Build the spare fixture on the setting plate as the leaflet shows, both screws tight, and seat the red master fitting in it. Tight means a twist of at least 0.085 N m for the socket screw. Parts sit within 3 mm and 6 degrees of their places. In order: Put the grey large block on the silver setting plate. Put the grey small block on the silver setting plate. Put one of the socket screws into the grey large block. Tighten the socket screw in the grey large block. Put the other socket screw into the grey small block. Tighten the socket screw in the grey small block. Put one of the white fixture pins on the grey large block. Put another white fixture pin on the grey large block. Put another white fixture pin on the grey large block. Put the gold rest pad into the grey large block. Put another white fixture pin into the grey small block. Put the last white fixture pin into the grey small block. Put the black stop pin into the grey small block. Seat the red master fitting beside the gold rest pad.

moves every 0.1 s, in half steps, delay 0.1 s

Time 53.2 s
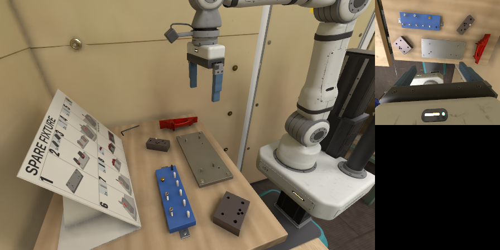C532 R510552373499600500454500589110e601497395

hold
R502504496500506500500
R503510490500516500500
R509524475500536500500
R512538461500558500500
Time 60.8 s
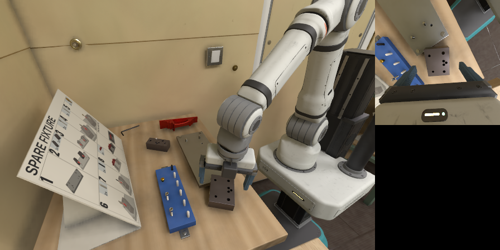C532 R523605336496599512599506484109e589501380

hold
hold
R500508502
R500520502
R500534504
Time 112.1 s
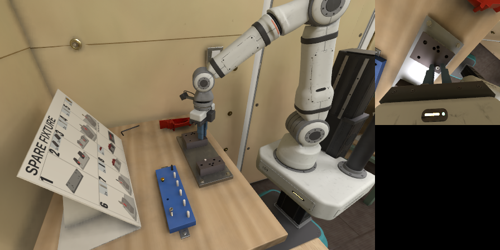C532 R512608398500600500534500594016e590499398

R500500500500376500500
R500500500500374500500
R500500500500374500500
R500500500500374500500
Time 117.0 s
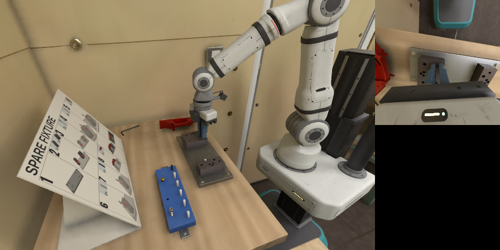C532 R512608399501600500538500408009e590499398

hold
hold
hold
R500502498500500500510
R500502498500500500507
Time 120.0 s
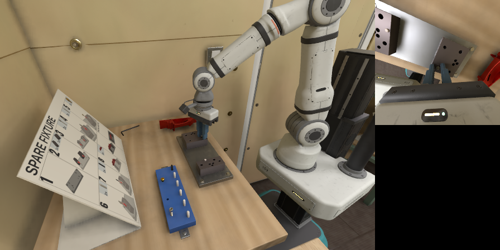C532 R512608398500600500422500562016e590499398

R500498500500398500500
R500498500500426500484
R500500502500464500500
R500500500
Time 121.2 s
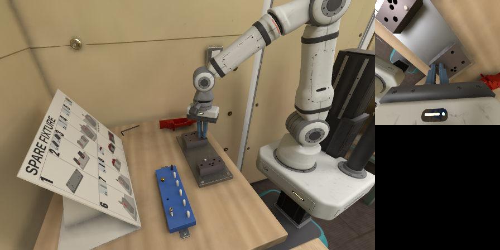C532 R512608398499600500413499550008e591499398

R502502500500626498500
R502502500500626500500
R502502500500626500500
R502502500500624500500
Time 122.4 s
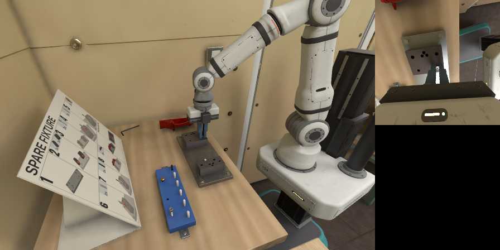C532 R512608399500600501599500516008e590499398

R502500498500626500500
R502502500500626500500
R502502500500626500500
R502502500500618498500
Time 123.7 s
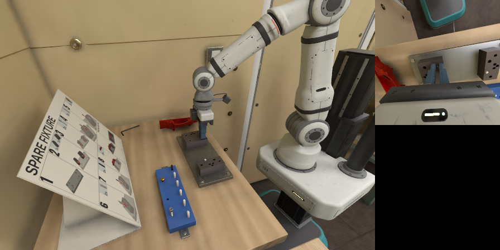C532 R512608398500600500522500403016e591499398

hold
R500492500
R500480500
R496464492500488500500
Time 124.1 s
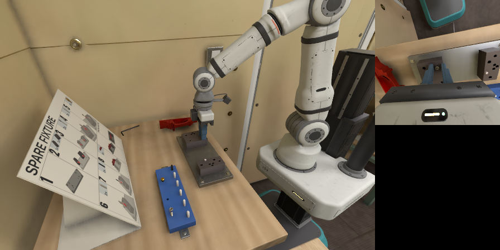C532 R512608398500600500522500403020e591498398

R491452475500466500500
R485456455500442500500
R480474437500420500500
R476492429500408498500
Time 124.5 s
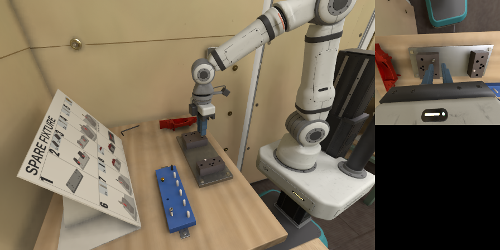C532 R510599392500600500548500412020e593498396

R476500425500404498500
R476500425498404500500
R476502425498402500500
R476502425498402500500
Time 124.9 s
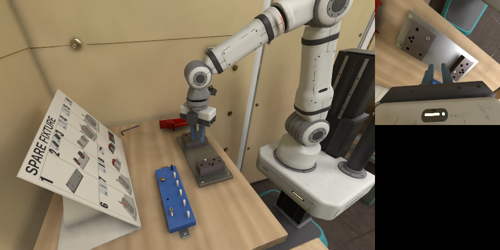C532 R505599377500600500592500461020e587500392

R476502425498404500500
R476500425498404500500
R476500425500404500500
R476500425500404500500
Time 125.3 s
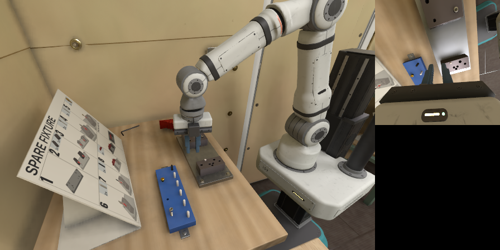C532 R500599362500600500596500527020e580502387

R476500425498404500500
R476500425498402498500
R476502425498402498500
R476500425500404500500
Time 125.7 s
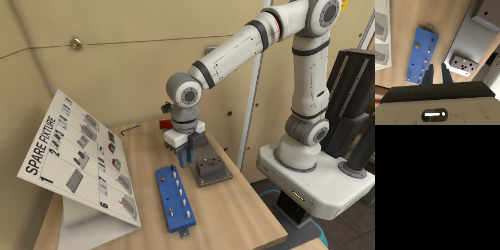C532 R496599349500600500565500576020e575504382

R476500425498404500500
R476500425498404500500
R476502427498404500500
R478502433500414500500
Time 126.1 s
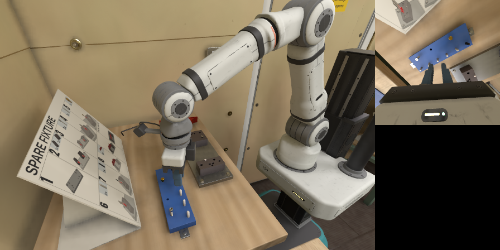C532 R491600332500600500495500600020e567510373

R483504443500426500500
R486512457500444500500
R490520473498462500500
R495524486498480500500
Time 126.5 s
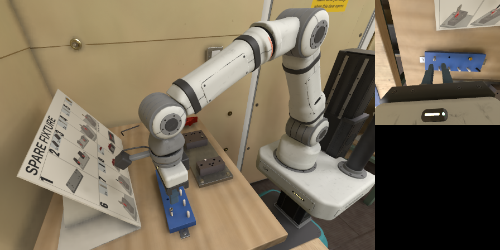C532 R488601322500600501453499588020e563513368

R498518494
R500510498
hold
R500502502
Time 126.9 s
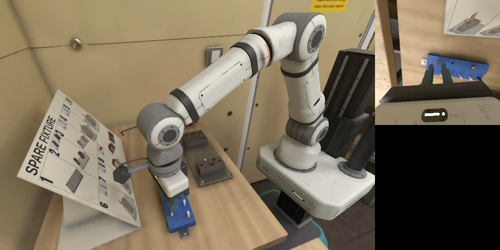C532 R487605320500600500445500584020e562515367

hold
hold
hold
R500508500
R500516500
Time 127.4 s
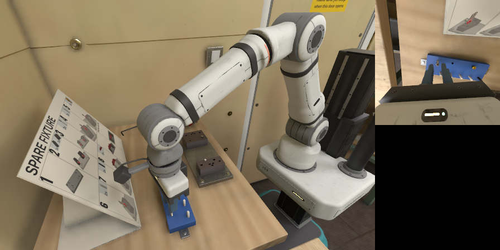C532 R487605320500600500445500584020e562515367

R500524500
R500524502
R500518502
R500510500
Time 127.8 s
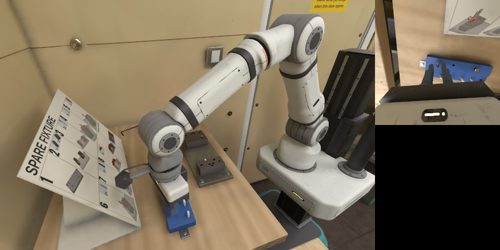C532 R487609320500600500445500584020e561516366

R500504500
hold
R500500500500498500480
hold
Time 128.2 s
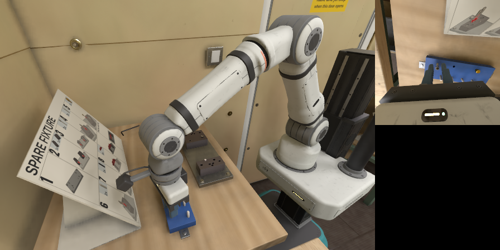C532 R487610320500600500445500584020e560516366

hold
hold
hold
hold
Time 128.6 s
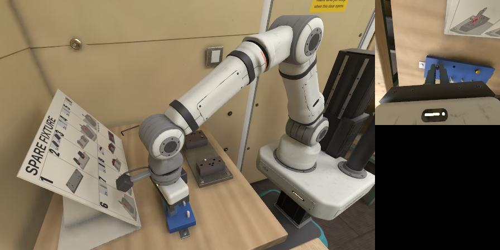C532 R487610320500600500445500583009e560516366

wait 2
R500488502
R500472502
R500448500
R502430500500498500500
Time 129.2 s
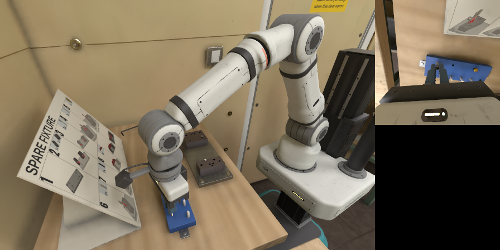C532 R487607320500600500445500583009e561516367

R509422510500486500500
R517430521500468500500
R530452534500440500500
R541476544500420500500
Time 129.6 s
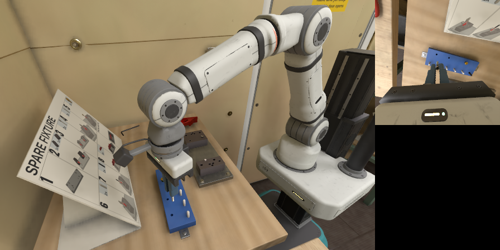C532 R489593323500600500433500574009e566512370

R545492552500408500500
R545496554500406500500
R545500554500406500500
R547500553502406500500
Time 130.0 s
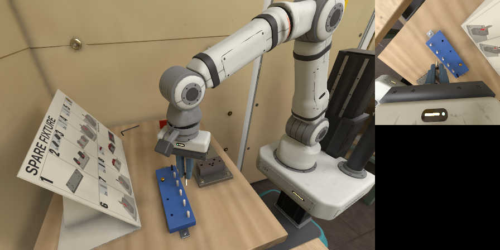C532 R498591333499600499402500521009e575506377

R547500553502404500500
R547498553500404498500
R545500554500404498500
R545500554500404500500
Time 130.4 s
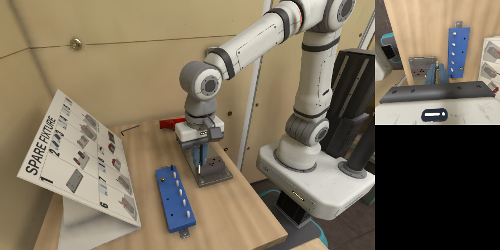C532 R507591344500600499410500456009e584501384

R545500554500404500500
R545498554500406500500
R545498552500408500500
R543500550500410500500
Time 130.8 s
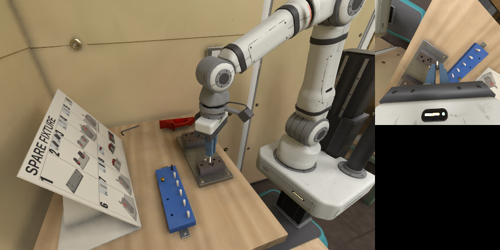C532 R517591356500600499463499407009e597498391

R539504544500422498500
R530508534500436498500
R521516523500456500500
R513524513500472500500
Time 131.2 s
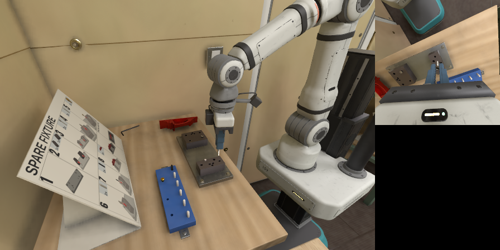C532 R523592363500600499505499400009e602497394

R504522508502488500500
R500516502
hold
hold
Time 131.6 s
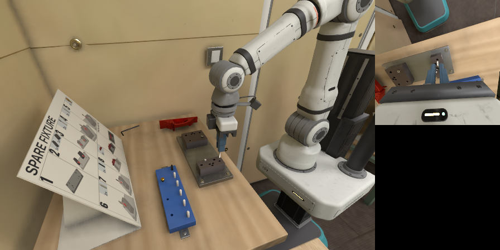C532 R524596364500600500513500401009e603497394

hold
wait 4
R500508502
R502516502
R502520502498498500500
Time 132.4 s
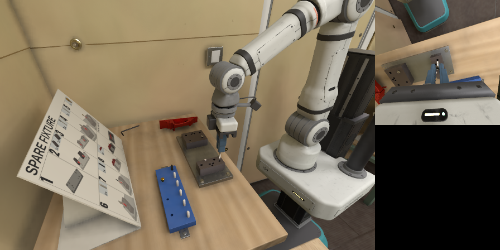C532 R524597364500600500513500401009e602497394

R500518500
R500514500
R500510500
hold
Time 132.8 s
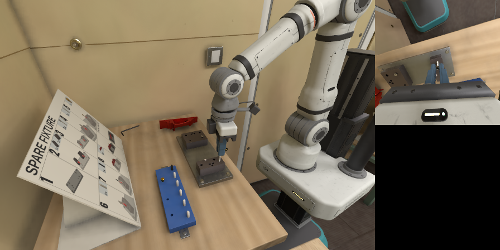C532 R524600364500600499514499401009e601497394

R500502500
hold
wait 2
R500510500
R500522500
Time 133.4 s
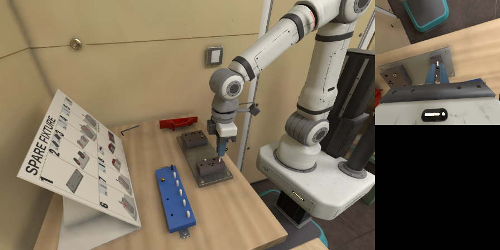C532 R524601364500600499514499401009e601497394

R500530500
R500530500
R500524500
R500516500500506502500
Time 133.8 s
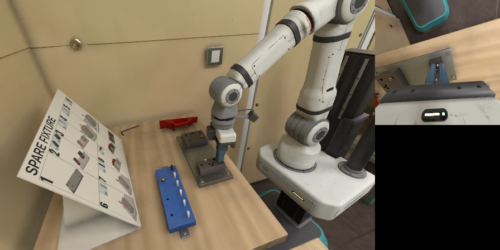C532 R524607364500600499514499401009e598497393

R500508500500534500500
R498504500500568500500
R498504500502598500500
R498504500502616500500
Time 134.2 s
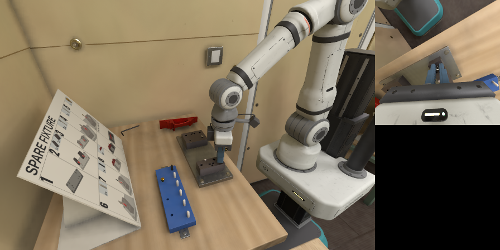C532 R524608364500600499474499403009e597498392

R498504502502624500500
R498504502500628500500
R498504502502628500500
R498504502502628500500
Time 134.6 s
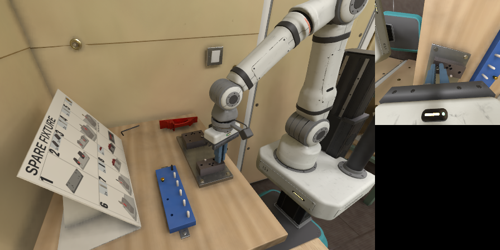C532 R524608364500600499410500457009e597498392

R500504502502626500500
R500504502502626500500
R500504502502626500500
R500502502502628500500
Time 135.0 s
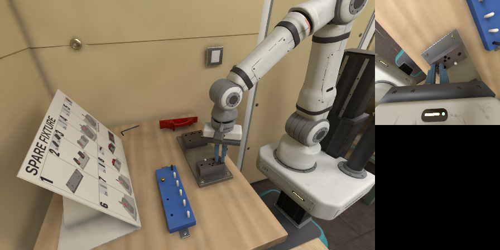C532 R524608364500600500405500530009e597498392

R500502502500628500500
R502502502500626500500
R502502502502626500500
R502502502502626500500
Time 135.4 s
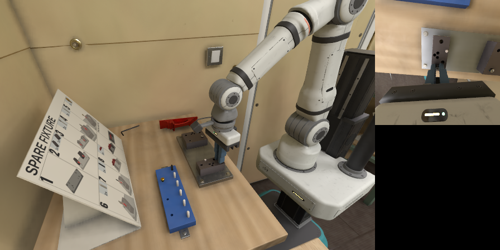C532 R524608364500600500461500592009e597498392

R502502502500628500500
R502502502500628500500
R502502500500628500500
R502502500500626500500
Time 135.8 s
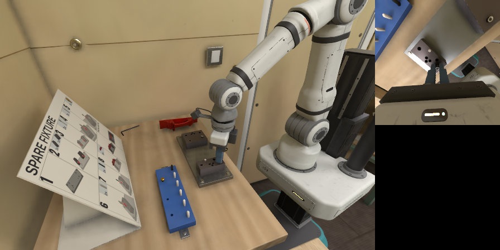C532 R524608364500600500546500589009e597498392

R502502500500626500500
R502502500500626500500
R502502500500628500500
R500502500500628500500
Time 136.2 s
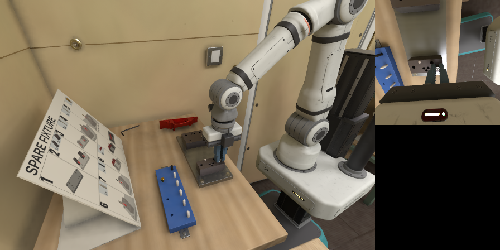C532 R524608364500600500597500523009e597498392

R500502500500626500500
R500502500500624500500
R500502500500612500500
R500502500500594500500
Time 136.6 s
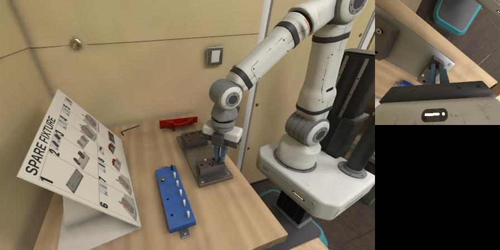C532 R524608364500600500576500435009e597498392

R500502500500558500500
hold
hold
hold
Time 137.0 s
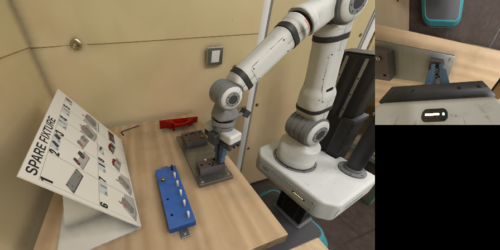C532 R524608364500600499557500418009e597498392

R500502500500500500510
R500502500500500500507
hold
hold
R500498500500482500500
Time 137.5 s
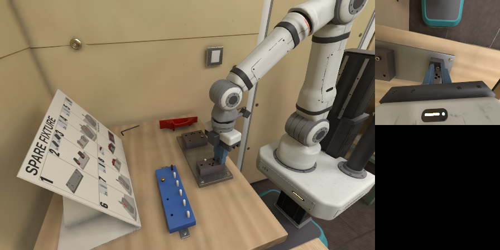C532 R524608364500600500557500418016e597498392

R500498500500450500500
R500498500500416500500
R500500500500392500500
R500500500500380500500
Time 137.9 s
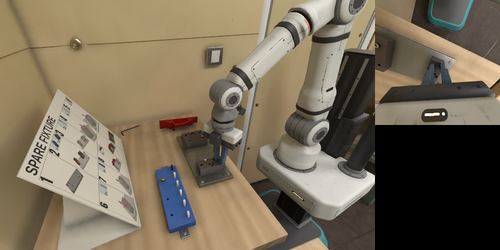C532 R524608364500600500579500439016e597498392

R500500500500376500500
R500498500500376498500
R500498500500374498500
R498498500498374500500
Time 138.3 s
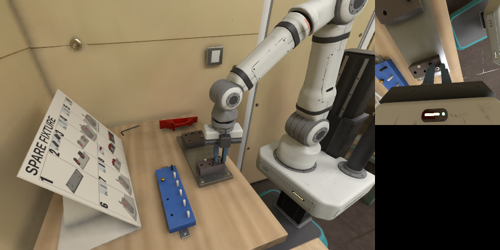C532 R524608364500600500598500518016e597498392

R500500500498374500500
R500500500500376500500
R500500500500374500500
R500498500500374500500
